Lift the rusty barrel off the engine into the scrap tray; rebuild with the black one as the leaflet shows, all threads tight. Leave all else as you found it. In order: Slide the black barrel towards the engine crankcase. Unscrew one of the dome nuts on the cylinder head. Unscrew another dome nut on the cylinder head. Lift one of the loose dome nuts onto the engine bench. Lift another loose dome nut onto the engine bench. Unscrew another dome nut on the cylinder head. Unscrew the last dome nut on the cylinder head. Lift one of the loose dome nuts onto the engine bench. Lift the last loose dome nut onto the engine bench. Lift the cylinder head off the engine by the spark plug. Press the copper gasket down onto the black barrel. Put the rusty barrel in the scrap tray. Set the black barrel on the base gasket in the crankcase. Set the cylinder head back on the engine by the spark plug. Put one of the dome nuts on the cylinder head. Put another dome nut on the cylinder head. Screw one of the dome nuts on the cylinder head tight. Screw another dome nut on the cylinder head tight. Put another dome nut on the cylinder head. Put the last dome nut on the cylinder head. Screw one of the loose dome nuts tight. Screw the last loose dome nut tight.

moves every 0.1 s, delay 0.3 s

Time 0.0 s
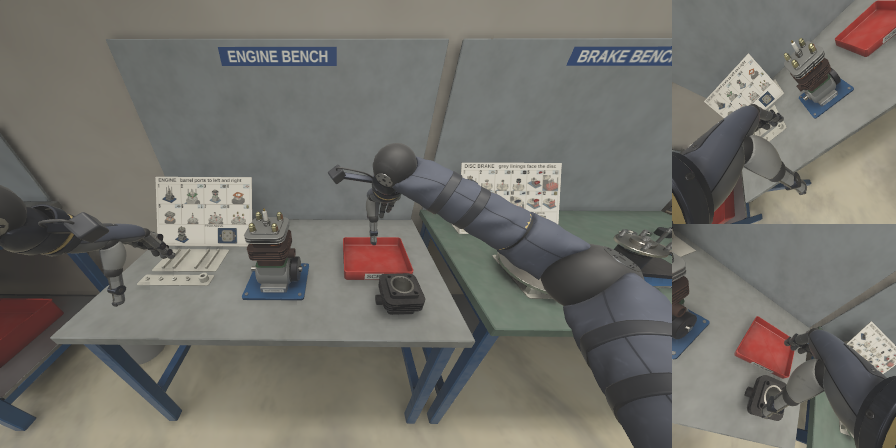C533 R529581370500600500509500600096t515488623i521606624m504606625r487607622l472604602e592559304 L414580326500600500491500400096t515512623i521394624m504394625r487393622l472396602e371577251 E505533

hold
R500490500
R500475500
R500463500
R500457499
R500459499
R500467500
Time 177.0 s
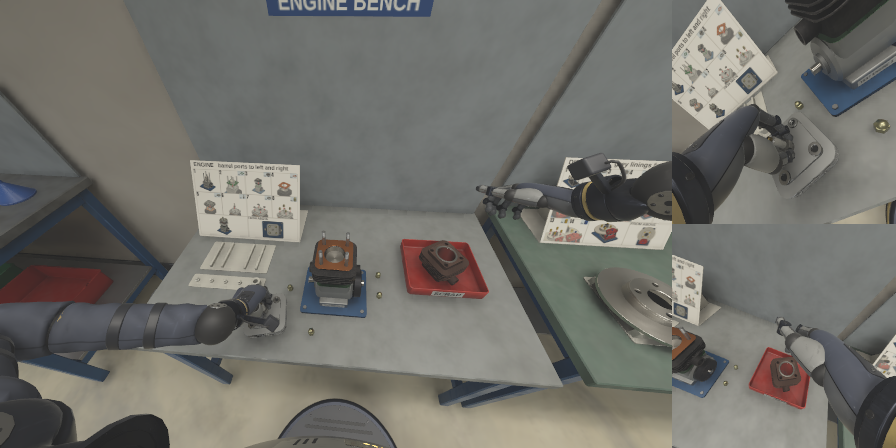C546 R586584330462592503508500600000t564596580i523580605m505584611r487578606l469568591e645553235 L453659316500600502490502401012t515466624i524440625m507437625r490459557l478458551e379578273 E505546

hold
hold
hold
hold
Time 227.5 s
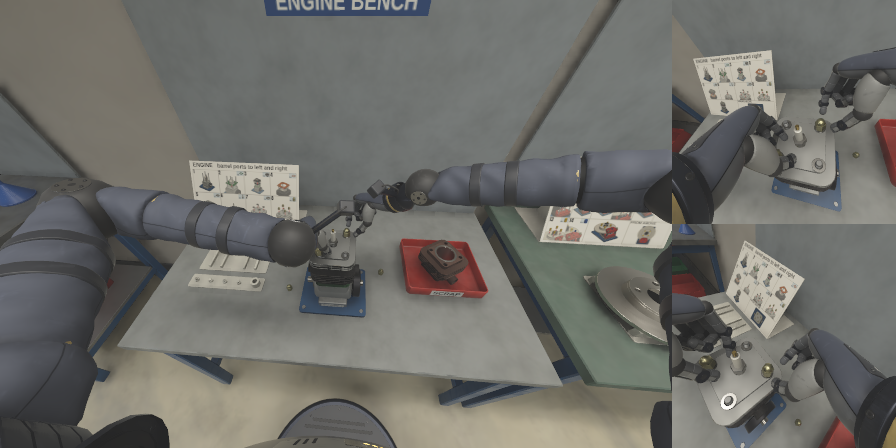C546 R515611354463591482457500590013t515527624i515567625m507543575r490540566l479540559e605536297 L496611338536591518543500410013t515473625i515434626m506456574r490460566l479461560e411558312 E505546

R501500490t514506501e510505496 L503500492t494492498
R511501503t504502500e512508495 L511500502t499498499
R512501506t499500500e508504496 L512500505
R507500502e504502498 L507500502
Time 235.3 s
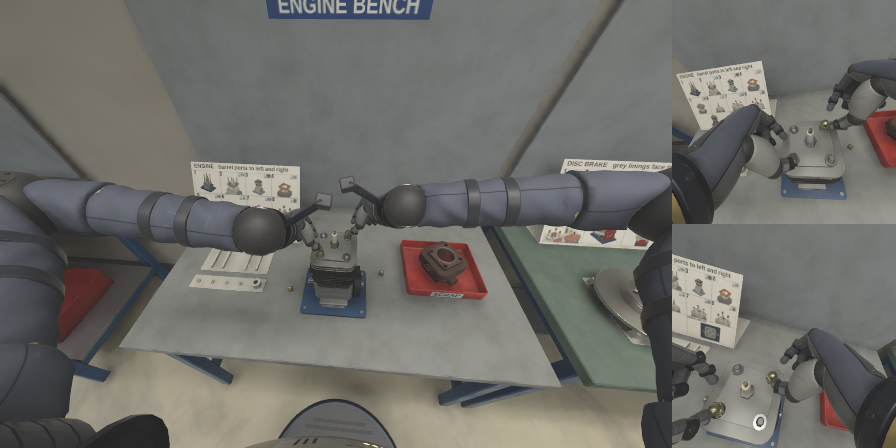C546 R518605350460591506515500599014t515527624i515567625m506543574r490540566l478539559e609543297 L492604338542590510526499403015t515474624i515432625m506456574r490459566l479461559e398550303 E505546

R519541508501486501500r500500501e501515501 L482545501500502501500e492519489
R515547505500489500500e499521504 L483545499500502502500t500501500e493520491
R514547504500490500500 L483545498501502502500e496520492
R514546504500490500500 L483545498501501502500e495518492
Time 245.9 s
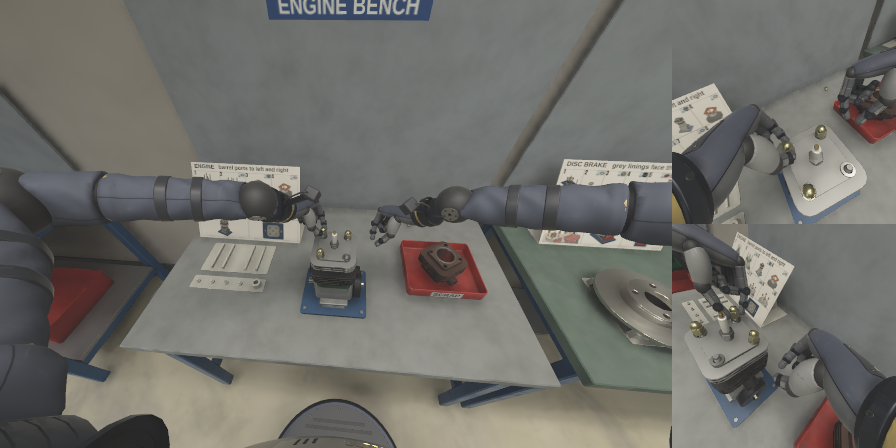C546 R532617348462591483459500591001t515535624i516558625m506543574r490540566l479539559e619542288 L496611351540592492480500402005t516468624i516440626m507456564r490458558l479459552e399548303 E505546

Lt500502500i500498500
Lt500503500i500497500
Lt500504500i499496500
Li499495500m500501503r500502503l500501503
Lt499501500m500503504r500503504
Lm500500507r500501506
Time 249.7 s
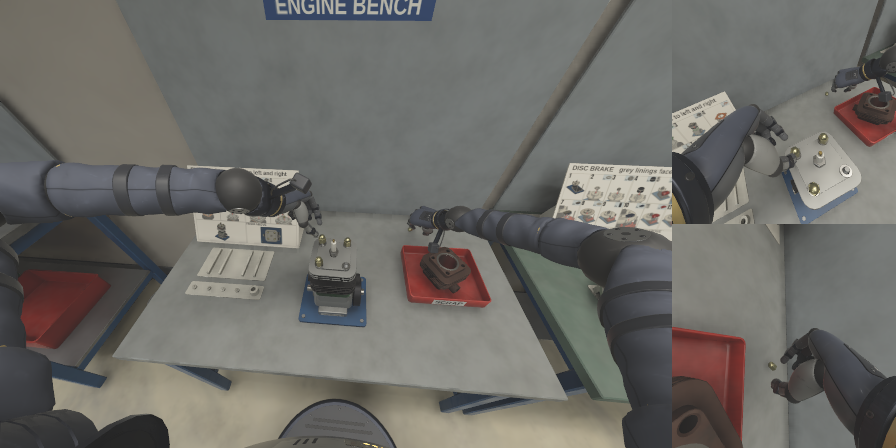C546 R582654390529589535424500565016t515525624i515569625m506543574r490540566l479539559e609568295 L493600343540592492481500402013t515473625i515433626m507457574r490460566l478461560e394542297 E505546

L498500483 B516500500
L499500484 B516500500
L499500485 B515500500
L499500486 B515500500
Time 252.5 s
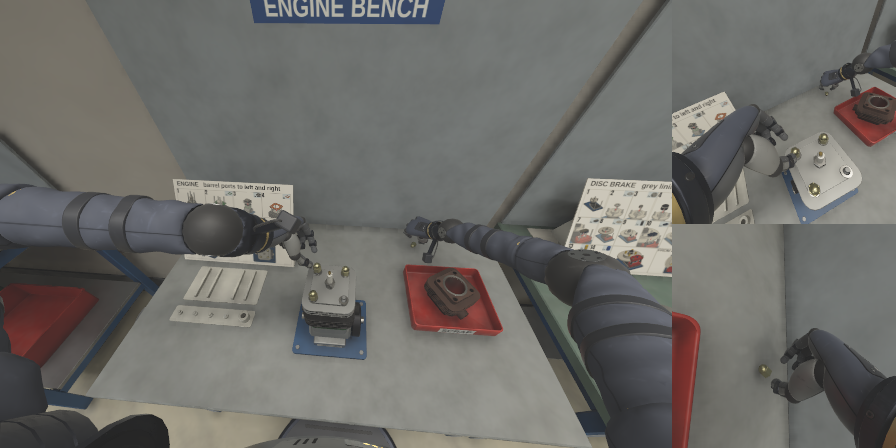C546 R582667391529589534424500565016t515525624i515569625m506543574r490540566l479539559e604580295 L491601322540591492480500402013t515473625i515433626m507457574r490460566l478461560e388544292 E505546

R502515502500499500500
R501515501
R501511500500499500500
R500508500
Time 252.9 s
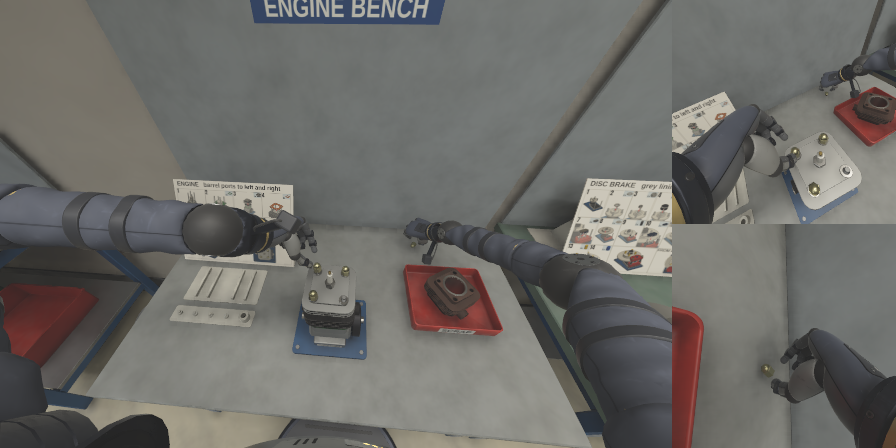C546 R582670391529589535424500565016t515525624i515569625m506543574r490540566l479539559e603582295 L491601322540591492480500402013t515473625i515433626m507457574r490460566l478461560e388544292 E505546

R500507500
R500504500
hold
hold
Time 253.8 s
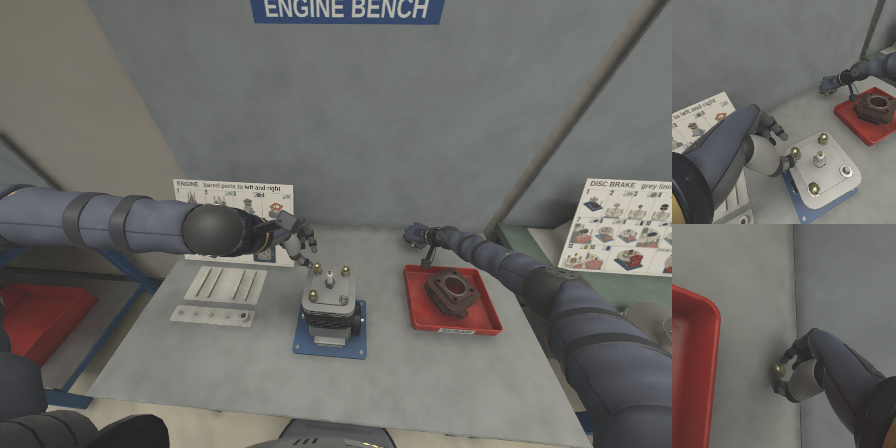C546 R583675391529589535423500564012t514528624i515567626m506543574r490540566l479539559e599590294 L491601322540591492480500402013t515473625i515433626m507457574r490460566l478461560e388544292 E505546

Rm500500497r500500497l501501497
Rm500500497r500500497l501500498
Rm500500497l500500498
Rm500500497r500500497l500500498
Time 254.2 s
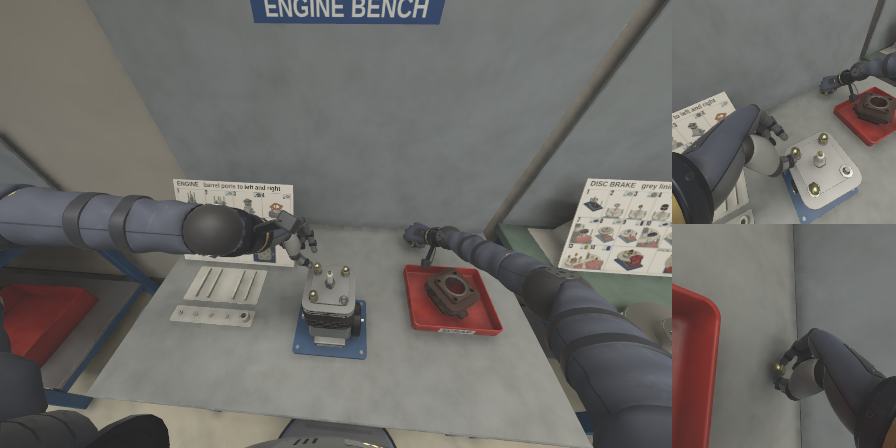C546 R583675391529589535423500564006t515532623i515563625m507543571r490540563l479539557e599590294 L491601322540591492480500402013t515473625i515433626m507457574r490460566l478461560e388544292 E505546

Rm500500497
hold
Rm500501498r500501498l500501499
R500501500
R500500500
R500498499
R500495500t500503500i501496499r500501500
R500492501t500501500i501498499m500500501
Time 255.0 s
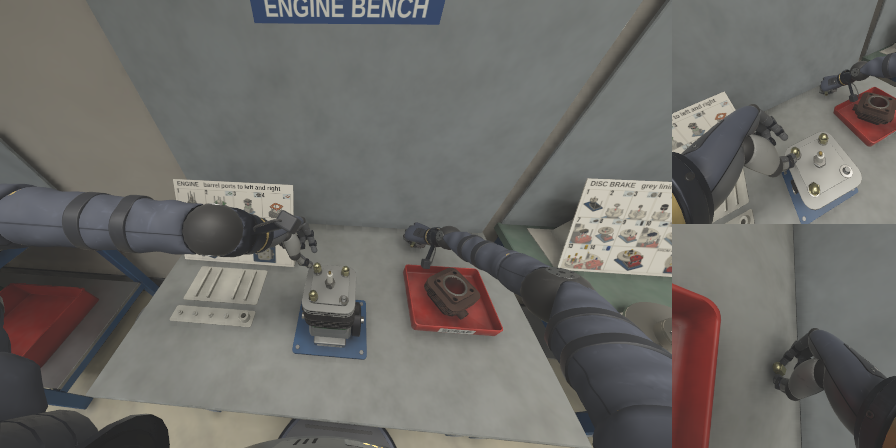C546 R583675391529589535423500564006t515532623i515563625m507544565r490541558l478540553e599590294 L491601322540591492480500402013t515473625i515433626m507457574r490460566l478461560e388544292 E505546

R500491500t500502500i500499500m500500502r500500501l500500501
R500490500r500500502
R500492500i500498500m500500502
Rl501500501
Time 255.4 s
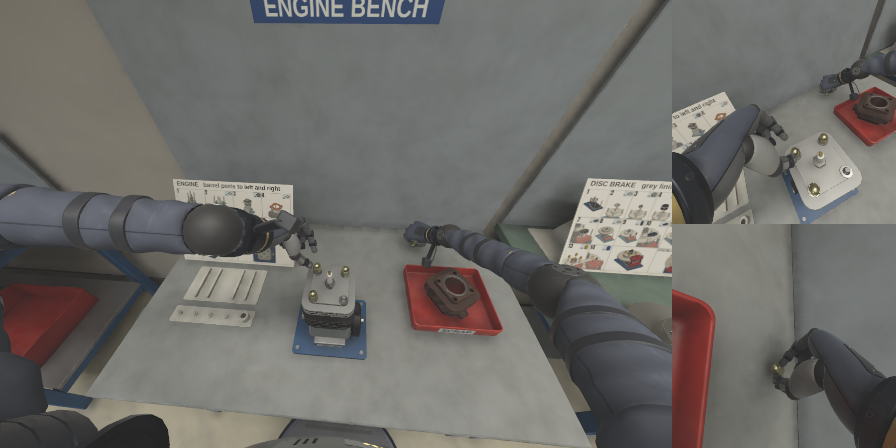C546 R583672391529589535423500564006t515532624i516562624m507544566r490542558l478541553e601588294 L491601322540591492480500402013t515473625i515433626m507457574r490460566l478461560e388544292 E505546

Rt500500501i500500501m499499508r500499507l501499506
Rt500501501i500498501
Rr500499505l500499504
Rt500502499i500497499m500501501r500500501
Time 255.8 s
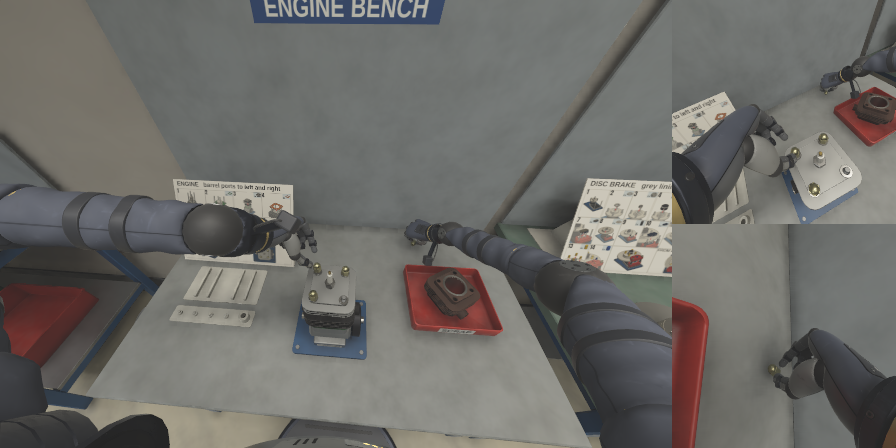C546 R583670391529589535423500564003t515534623i516561625m507544567r490542560l479540554e602586294 L491601322540591492480500402013t515473625i515433626m507457574r490460566l478461560e388544292 E505546

Rt500500499i500500499
R500499500t500495500i499505500
R500499501501500499500t500490501i499510501
R499500503502500498500t500490501i499510501
R498501503502500498500
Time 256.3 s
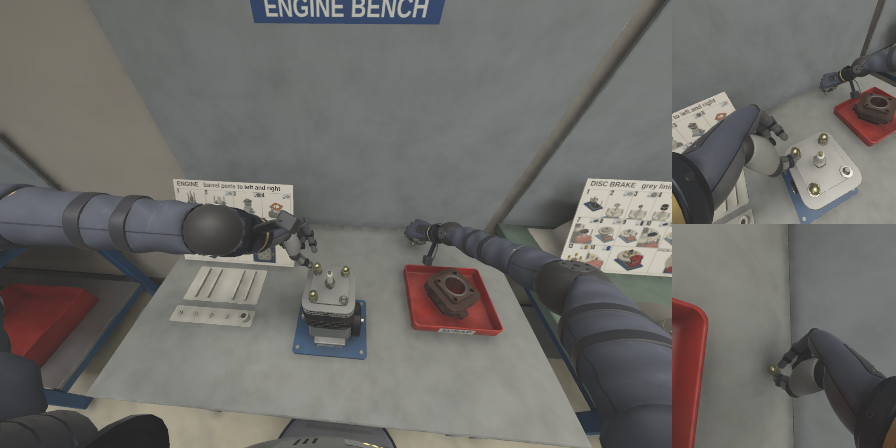C546 R583670391529589535423500564000t515536624i516558625m506544574r490541566l479539559e602586294 L491601322540591492480500402013t515473625i515433626m507457574r490460566l478461560e388544292 E505546

R500502501
R501505500
R500508500
R500509500
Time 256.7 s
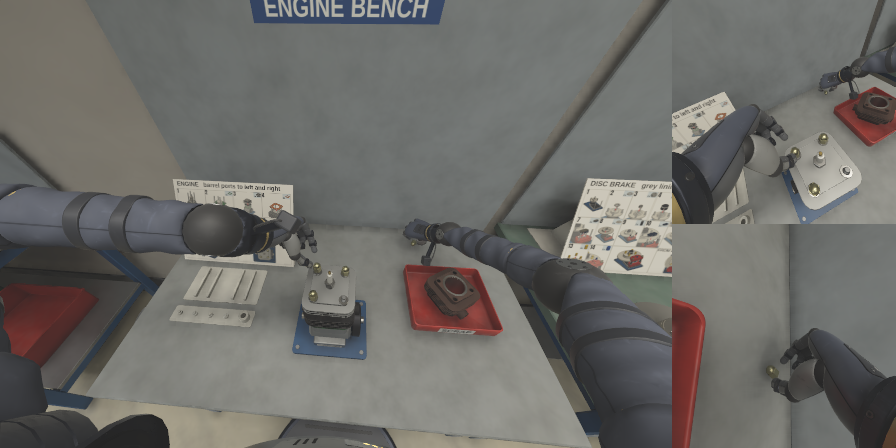C546 R582670392531588537423500564016t515525624i515568626m506544574r490541566l479539559e601585295 L491601322540591492480500402013t515473625i515433626m507457574r490460566l478461560e388544292 E505546

R500510499
R500506500
R500502500
hold
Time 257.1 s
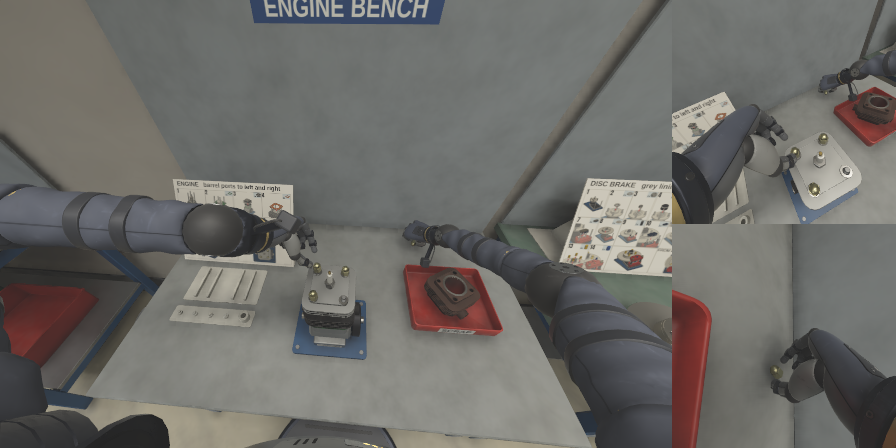C546 R582673392531588537423500564017t515524624i515569626m506544574r490541566l479539559e599588294 L491601322540591492480500402013t515473625i515433626m507457574r490460566l478461560e388544292 E505546

hold
R500501500
Rt500503500i500497500
Rt500506500i500494500
Ri500493500
Rt500506500i501492500
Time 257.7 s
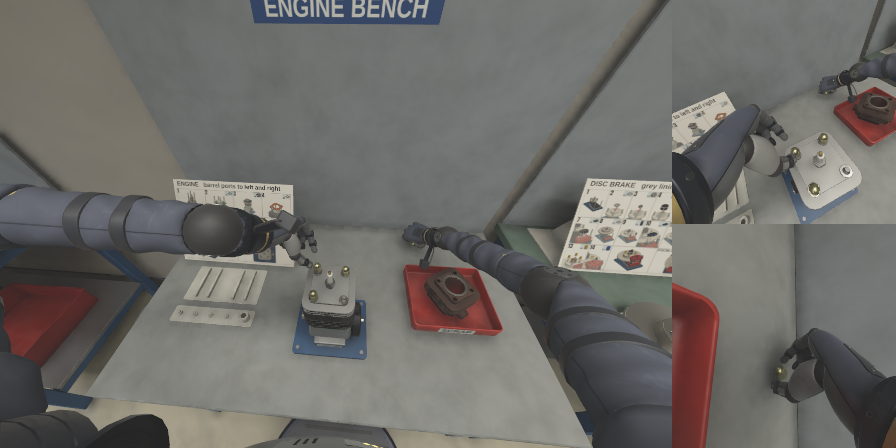C546 R582675392531588537423500564017t515524624i515569626m506544574r490541566l479539559e598590294 L491601322540591492480500402013t515473625i515433626m507457574r490460566l478461560e388544292 E505546

Rt500505500i501493500
Rt500505500i501494499
Rt500502499i501493498
Rt501505498i502490497m500500498r500500498l500500498
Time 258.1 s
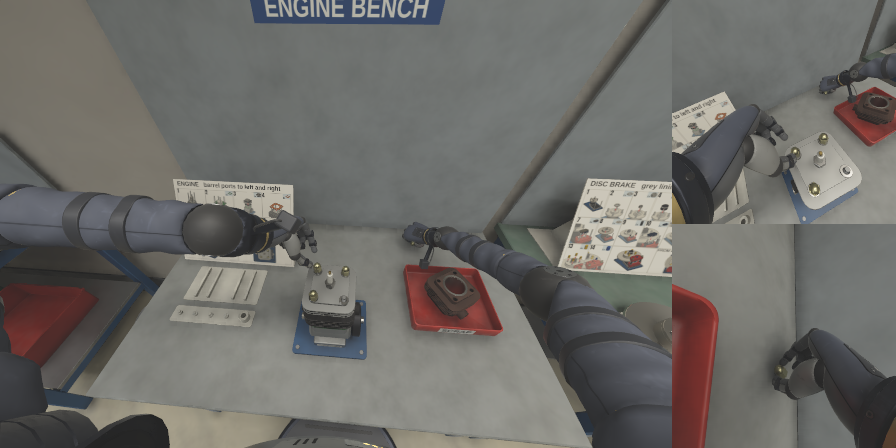C546 R582675392531588537423500564008t515531625i515564626m506544574r490541566l479539559e598590294 L491601322540591492480500402013t515473625i515433626m507457574r490460566l478461560e388544292 E505546

Rt501506498m500500497r500500497
Rt501508498i501492498m500500497l501500497
R501501499500500500500m500500497r500500497
Rm500500497r500500497l501501498
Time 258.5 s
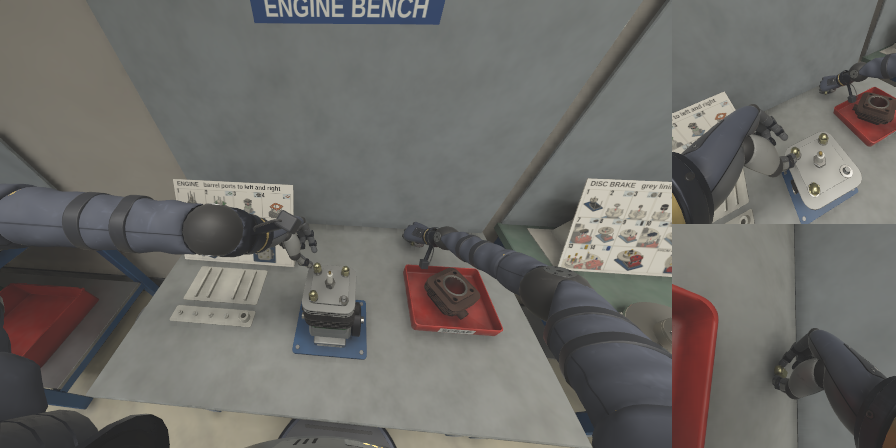C546 R582675392531588537423500564007t515531624i515561626m506544573r490541565l478539558e598590294 L491601322540591492480500402013t515473625i515433626m507457574r490460566l478461560e388544292 E505546

hold
R499501500500502500500t501506498m500500497r500501498l500501498
R498501499500505500500
R496501499500506499500
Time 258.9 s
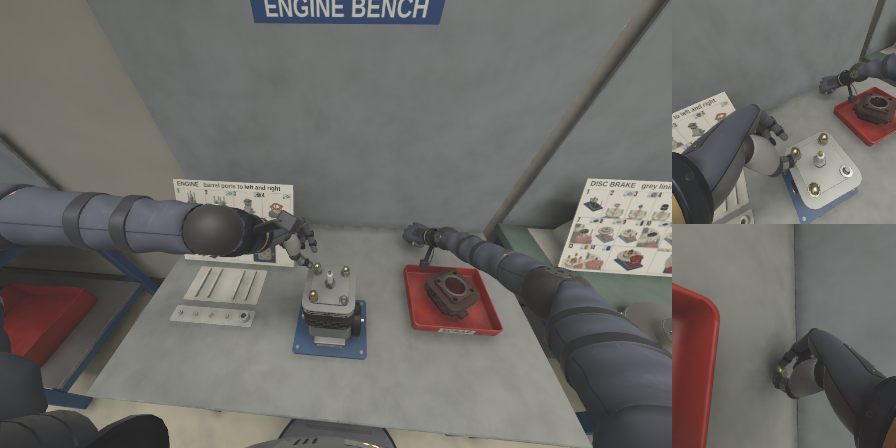C546 R582675392531588537423500564005t515532624i515560626m506544569r490541561l479540556e599590294 L491601322540591492480500402013t515473625i515433626m507457574r490460566l478461560e388544292 E505546

R495501498499506500500
R495502497499506501500
R495502497499507500500e500501499
R495502497500507500500e503509495
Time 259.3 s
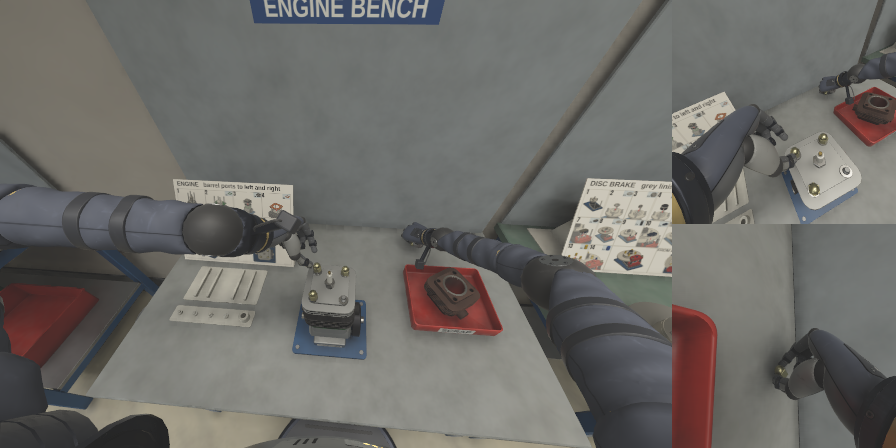C546 R581675392534587535428500569005t515531624i516559626m506544567r490541560l479540554e598586297 L491601322540591492480500402013t515473625i515433626m507457574r490460566l478461560e388544292 E505546

R496502497500508500500
R495502497500510500500
R493501497500511500500
R493501497500512500500
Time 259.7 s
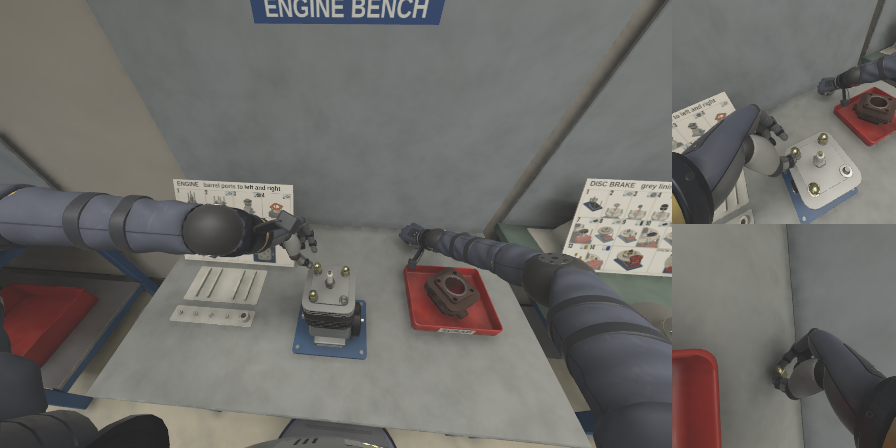C546 R580675391537588532435500576006t515531624i516560626m506544567r490541560l479540554e598585297 L491601322540591492480500402013t515473625i515433626m507457574r490460566l478461560e388544292 E505546

R493501498500513500500
R493501498500512500500
R493501497499512500500
R493501497499512500500
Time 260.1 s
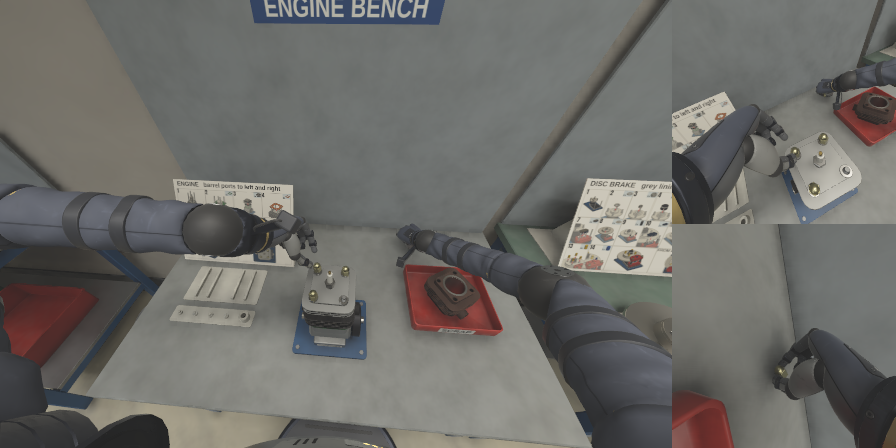C546 R577675390542587525449500586005t515531624i516559626m506544567r490541560l479540554e598590295 L491601322540591492480500402013t515473625i515433626m507457574r490460566l478461560e388544292 E505546

R494501497500510500500
R497501498500506500500
hold
hold
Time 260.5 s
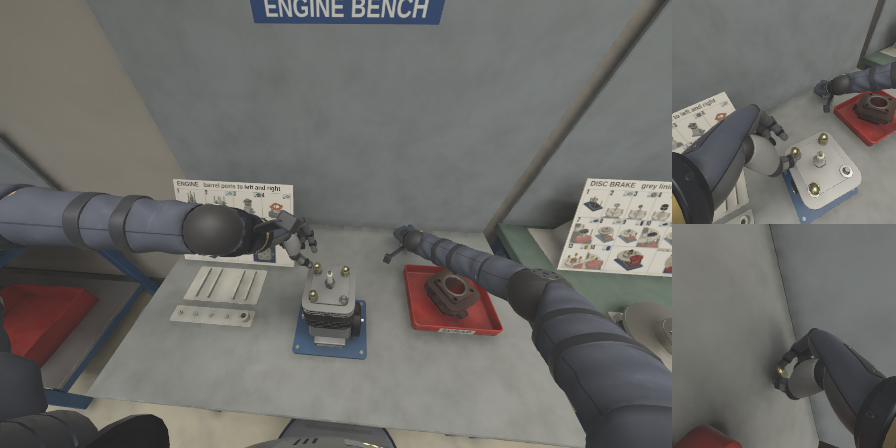C546 R574675388545588517465500594005t515531624i516559626m506544567r490541560l479540554e594593295 L491601322540591492480500402013t515473625i515433626m507457574r490460566l478461560e388544292 E505546

R500499500
R500496500
R500492500t500506499i500495499r499500499
R500489500t500505499i500496499
R501488500t500506499m500500501r499500500
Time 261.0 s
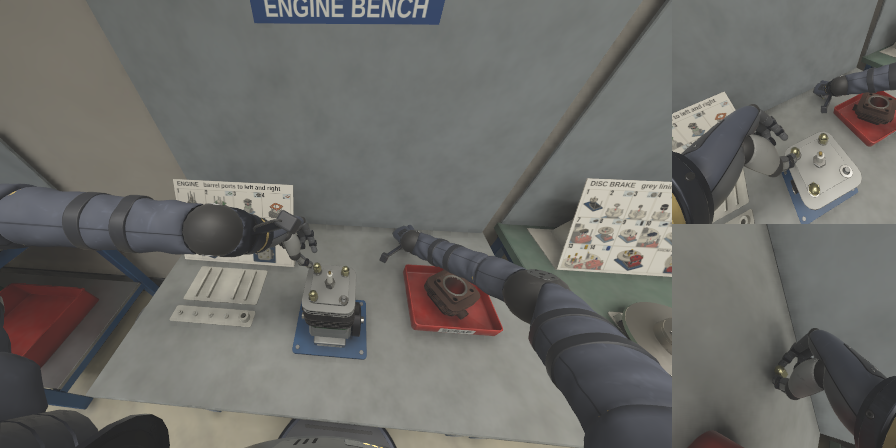C546 R574675388546588516468500595005t516531624i516560626m506544567r490541560l479540554e593594295 L491601322540591492480500402013t515473625i515433626m507457574r490460566l478461560e388544292 E505546

R501488500i501495499r500500501l500500501
R500492500
hold
hold
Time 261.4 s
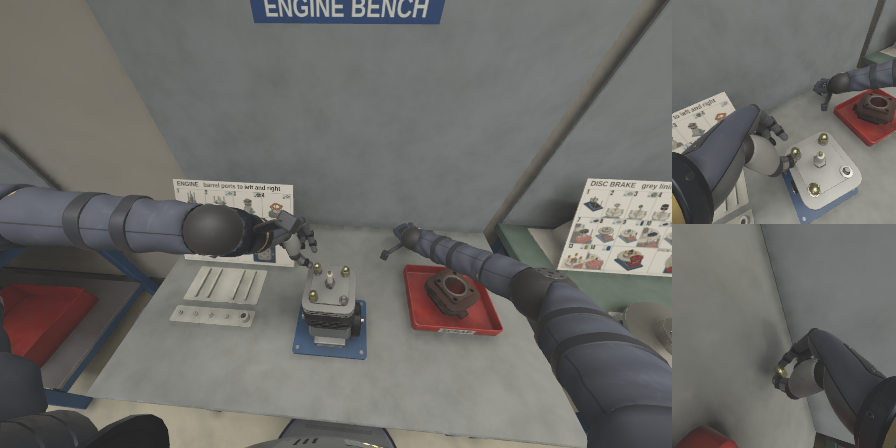C546 R574670388546587516468500595006t516531624i515560626m506544567r490541559l479540554e596592295 L491601322540591492480500402013t515473625i515433626m507457574r490460566l478461560e388544292 E505546

R494490492498500504500
R487479482496499509500
R483470476495499512500e529482491
R481467472494499514500e529480490
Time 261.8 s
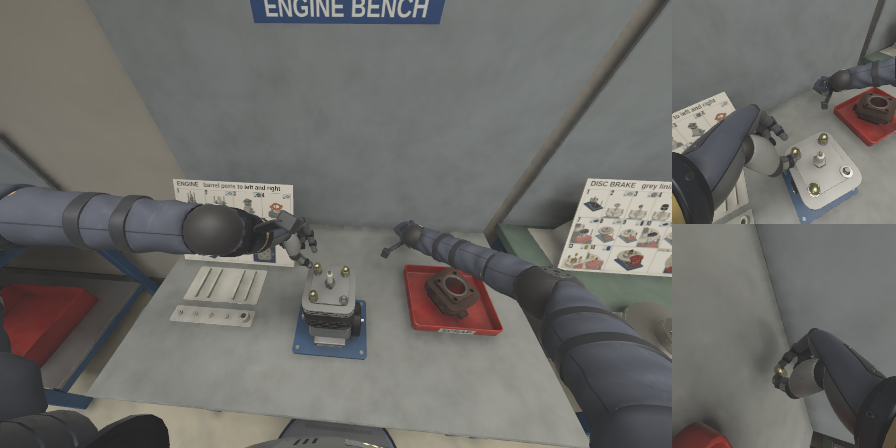C546 R574669388546588516468500595005t515532624i516560626m506544568r490541560l478540555e597591295 L491601322540591492480500402013t515473625i515433626m507457574r490460566l478461560e388544292 E505546

R479466471494499515500
R478466471494499516500
R479466471493499516500t501506498i501494498
R479466471493499515500t501507498i501493498m500500499r500500499l501500499
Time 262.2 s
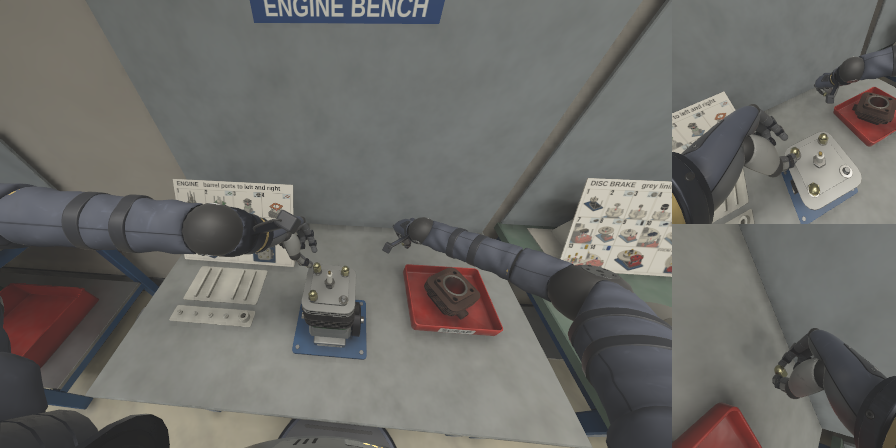C546 R566657378530595510467501594005t515532624i516560626m506544568r490541560l478540555e608584291 L491601322540591492480500402013t515473625i515433626m507457574r490460566l478461560e388544292 E505546

R479466470493498515500
R478467470493498516500t500506499r500501499
R478468469493499516500e514489489
R477470469493499517500
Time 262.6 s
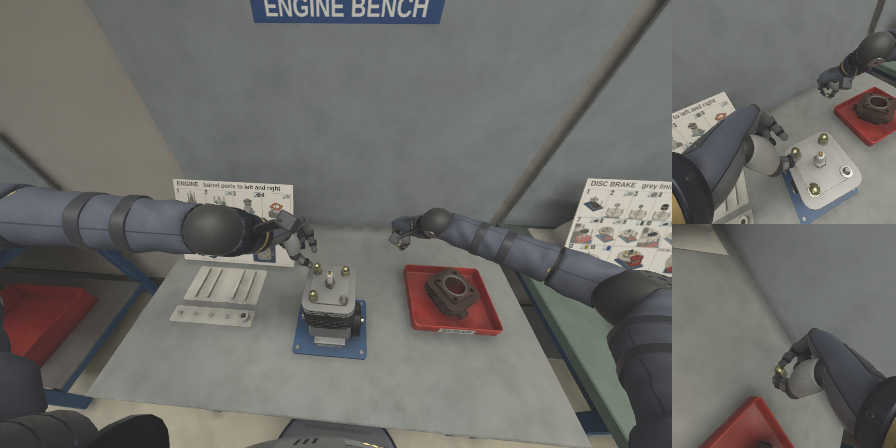C546 R556642365508600502465501594005t516532624i516560626m506544568r490541560l478540555e617579285 L491601322540591492480500402013t515473625i515433626m507457574r490460566l478461560e388544292 E505546

R476472468493499517500
R476474467492499517500
R476475466492498518500
R475477466493498518500
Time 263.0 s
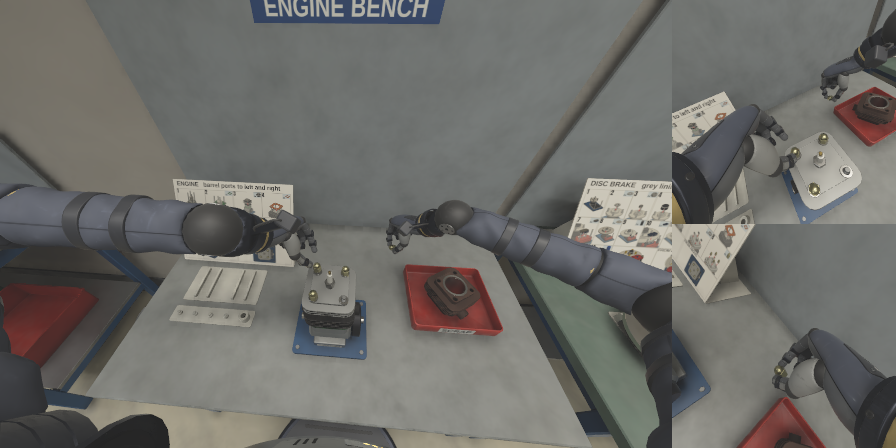C546 R546628351484598492463501593005t515531625i516560626m506544567r490542559l479540554e624575280 L491601322540591492480500402013t515473625i515433626m507457574r490460566l478461560e388544292 E505546

R474479466493499518500
R474480465492498519500
R474482465492498519500e506502489
R474483465492499519500e505504489
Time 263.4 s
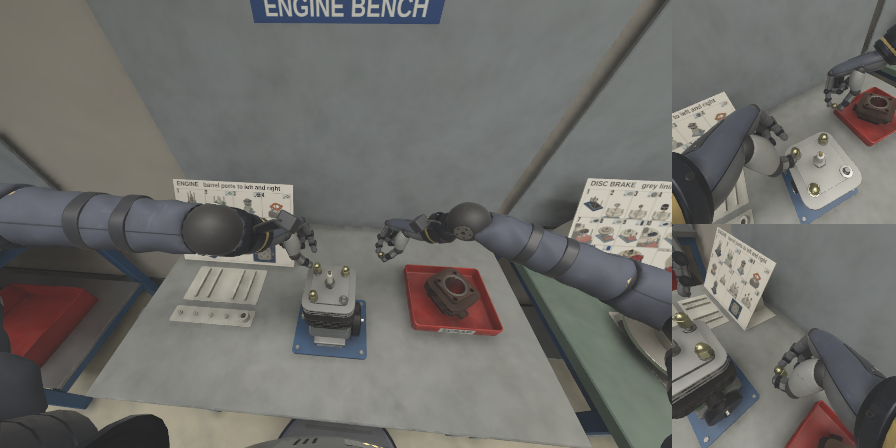C546 R534617336459589481460501592005t515531625i516560626m506544567r490542559l479540554e628575274 L491601322540591492480500402013t515473625i515433626m507457574r490460566l478461560e388544292 E505546

R474484464492499518500
R475485466493498518500
R479491472494498515500t501505499i500496499
R484499479495499512500t501506498
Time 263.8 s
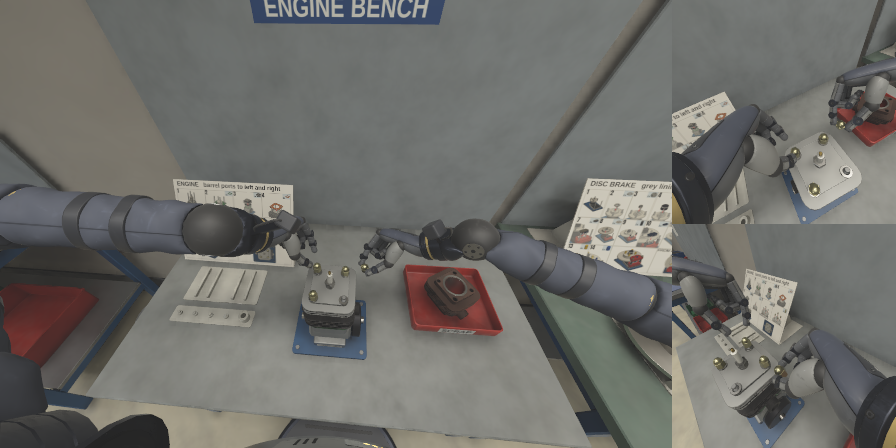C546 R521608320436572471459500591005t515531625i516560626m506544567r490542559l479540554e631577269 L491601322540591492480500402013t515473625i515433626m507457574r490460566l478461560e388544292 E505546

R490510487
R496517495499500502500m500500501r500500501l500500501
R499512499500500501500
hold
